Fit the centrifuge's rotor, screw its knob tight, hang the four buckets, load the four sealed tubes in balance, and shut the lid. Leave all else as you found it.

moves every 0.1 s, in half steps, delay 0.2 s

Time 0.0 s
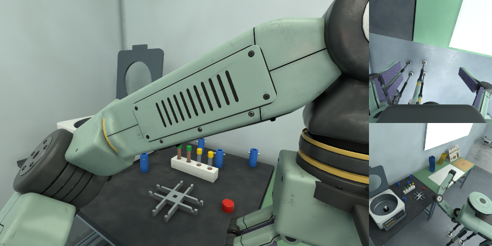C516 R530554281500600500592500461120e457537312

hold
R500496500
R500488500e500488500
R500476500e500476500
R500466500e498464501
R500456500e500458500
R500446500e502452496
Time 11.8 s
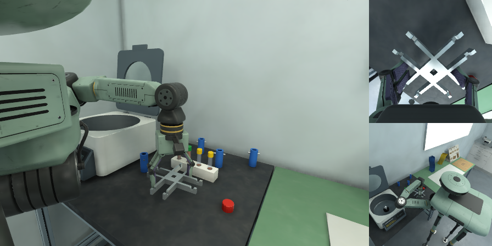C516 R491574371500600500596500528097e405517398

R480440523
R485450520
R488460514
R495478507
hold
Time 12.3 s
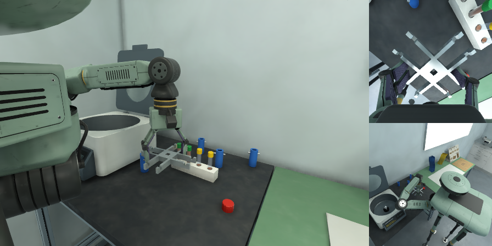C516 R487560376500600500596500528097e399514394

hold
hold
R490490510
R478480520
R464468531500502500500
R454462539e456502474
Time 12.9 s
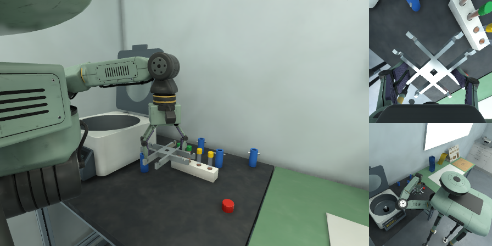C516 R485558378500600500596500528097e397514393

R450460543500502500500e448482457
R447464542e450478453
R445468543500502500500e456498464
R443472548e458494460
R443478550501502502500e460486455
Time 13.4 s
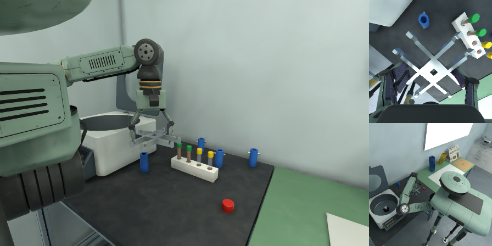C516 R473549388500600500596500527097e385513384

R443484550501502502500e465490459
R446492551501504502500e465490459
R445498553e471492464
R445498553501502502500e475504474
R447494555500502500500e482510484
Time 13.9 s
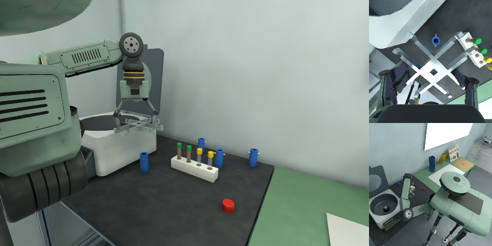C516 R458545401500600499597500524097e375511374

R447494555500502500500e484490474
R445494556501502502500e486486473
R442498556503502500500e488498482
R443500553503504500500
R452502543
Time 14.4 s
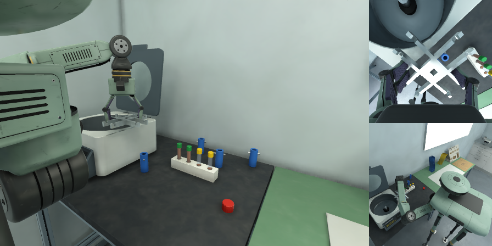C516 R442544417500600499598500522097e371511368

R465500530e495494491
R484498515500500500500e500486490
R494498505
hold
hold
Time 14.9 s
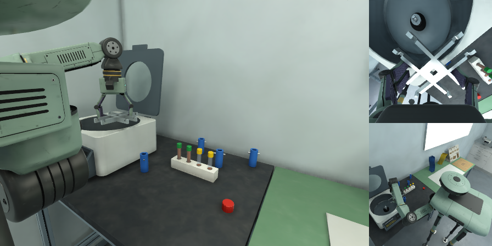C516 R434545424500600500598500520097e370511366

hold
hold
R502498499
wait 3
R495500509
R487502523
R479504537
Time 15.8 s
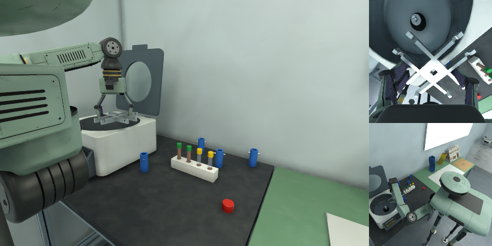C516 R435545424500600500598500520097e370511367

R475504545
R473504550
R474506551
R473506552
R473502552
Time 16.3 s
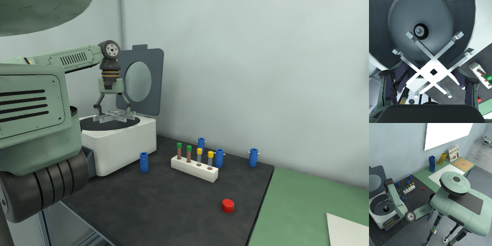C516 R429546434500600499598500520097e372513371

R474504551
R474510548
R483524536
R491536527
R501546517
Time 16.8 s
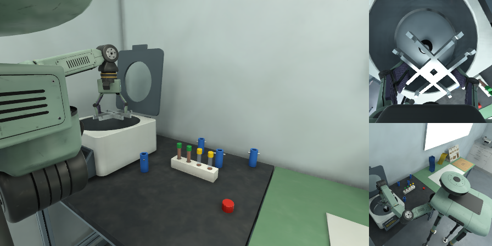C516 R422548447500600499598500520097e375516376

R502552512e495506497
R501546507e496496495
R501530504e499492496
R502516503
hold
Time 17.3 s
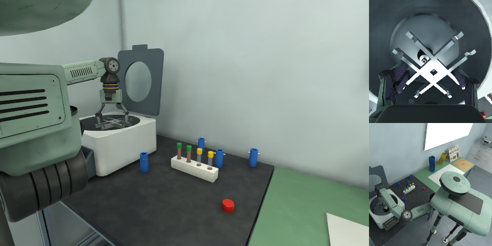C516 R422561451500600500598500520097e375517376

hold
hold
R488498494
R474500490
R467502488
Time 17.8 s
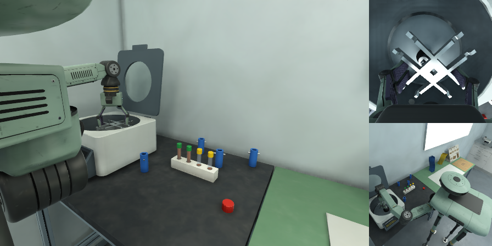C516 R421562451500600500598500520097e374517376

R469502489
R482504494
R493506498
R500510500
R501512502
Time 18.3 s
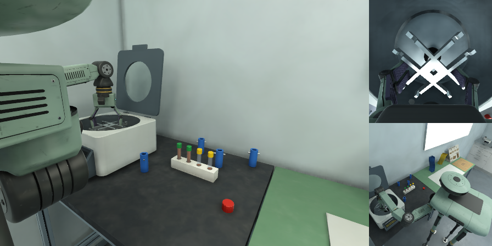C516 R415563449500600500598500520097e371519372

R502516499
R502516499
R502514499
R500514500
R500508500
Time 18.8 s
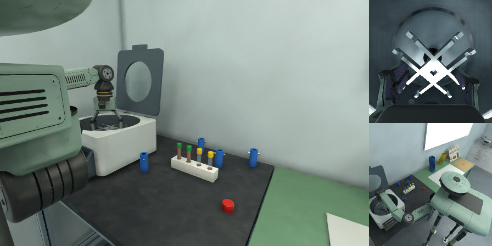C516 R415567449500600500598500520097e370520372

hold
hold
R500502500
R500506500
R500510500
R498510501
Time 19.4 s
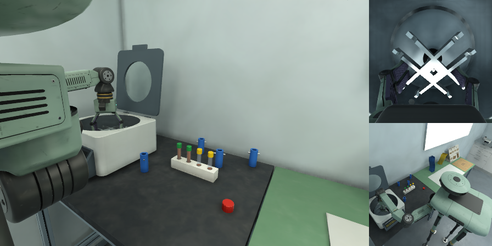C516 R415569449500600500598500520097e370521372

R500508500
R500512500
R500514497
R500518497
R500510497
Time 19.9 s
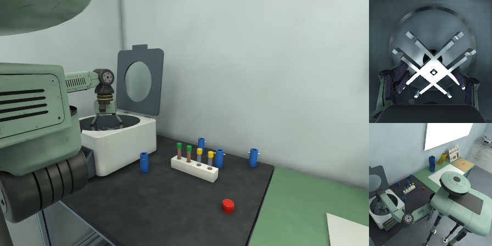C516 R415572450500600500598500520097e370523372

R502508496
hold
hold
hold
R500504497
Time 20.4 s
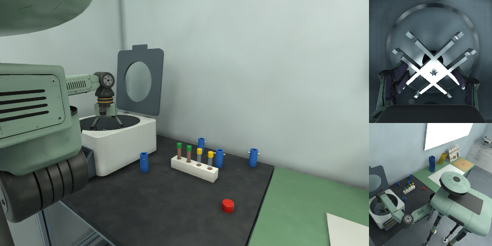C516 R415573450500600500598500520097e369523372

R500506497
R500508497
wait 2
R500504497500500500516
R499502498
R497498500
R498494501
R500484503
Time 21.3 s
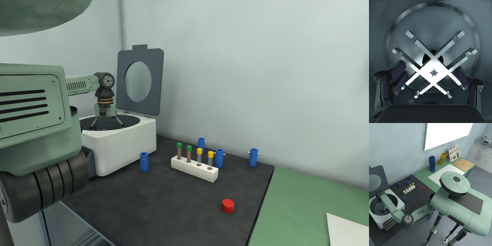C516 R415573449500600500598500520112e369524372

R501470502
R501452502
R501438502
R500432500
R500432500
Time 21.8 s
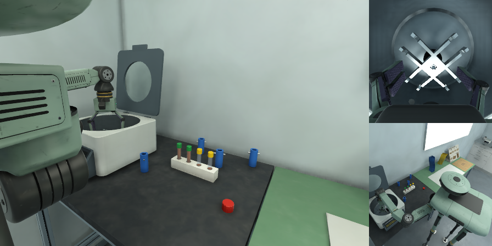C516 R415564450500600500598500520113e371519372

R504438499
R509450498
R508470497
hold
R500500500
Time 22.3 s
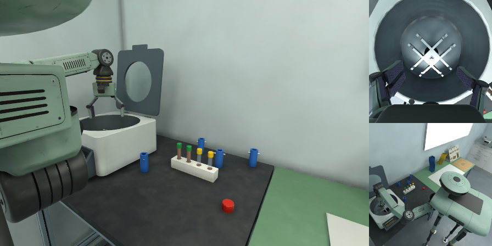C516 R416550449500600500598500520113e374512373

hold
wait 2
R513498490500494500460
R527496479500488500460
R544492465500482500460
R556492455500478500460
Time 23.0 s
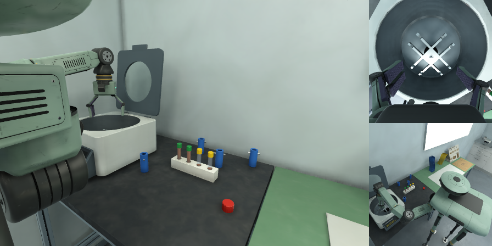C516 R419549447500600500597500524110e374512372

R563494450500474500462
R561496452500474500500e505474491
R562496453499474498500e511472494
R566496455499474498500e513478500
R568498454499474498500e511500514
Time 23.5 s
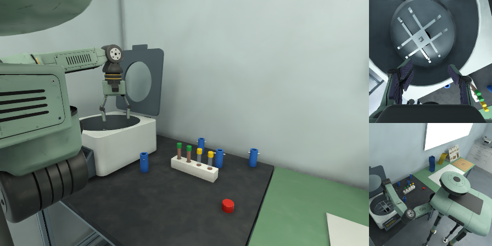C516 R433548437499600501590500543072e375506370

R564498452499472498500e511506517
R561502452499472498500
R561504452499470498500
R564506452499468498500e518498519
R562506453500468500500e520504525
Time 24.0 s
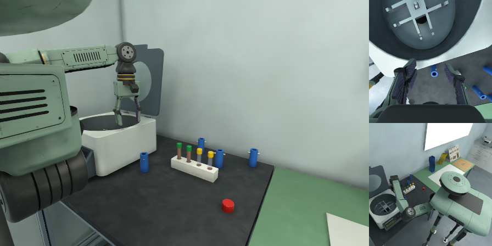C516 R450548424500600500577500564065e378504372

R565508453499470498500e524502527
R564506452499470498500e526504530
R564506452499470498500e530508535
R564508455500468500500e535514541
R566510455500468500500e540502535
